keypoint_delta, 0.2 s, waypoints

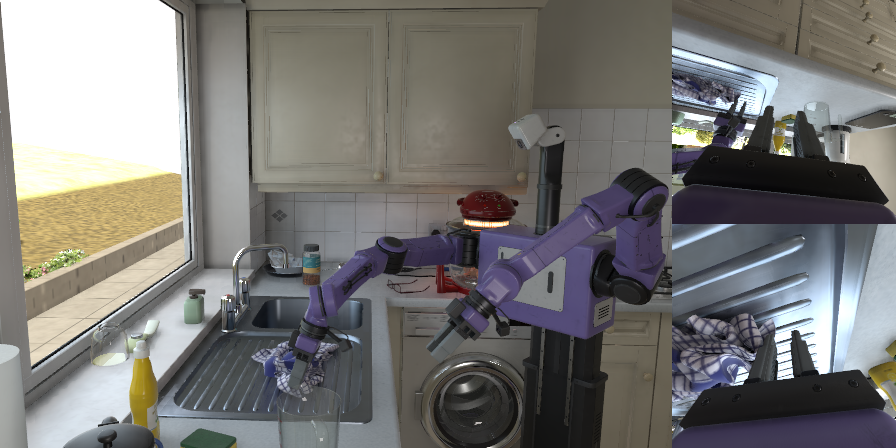R -95 582 1273, -32 95 -4, -15 -9 -98, 22. L 219 454 1142, -67 74 -5, 8 0 -100, 30. Camera 634, 0 15 99, 100 0 0

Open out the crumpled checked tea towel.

R508512493478491512490497502 L500500500500500500500500500
